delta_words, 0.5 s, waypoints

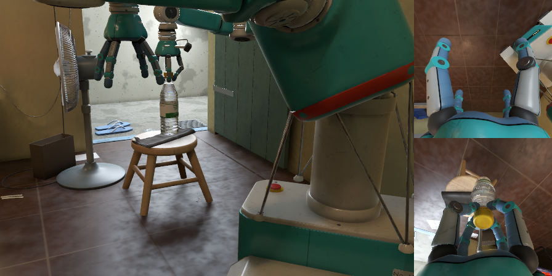R -130 179 1318, 1 100 1, -99 1 -16, 20, tips 0 -16 122, 18 0 122, 0 17 122, -15 0 121. L -163 108 806, 0 100 1, 33 -1 94, 126, tips 0 73 123, 73 0 123, 0 -73 123, -73 0 123. Camera 670, 0 28 96, 100 -1 0

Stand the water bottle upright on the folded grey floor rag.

R left 33 down 4 away 130 tipaway 0 close 15t500523485i468499477m501469478r530500478 L right 0
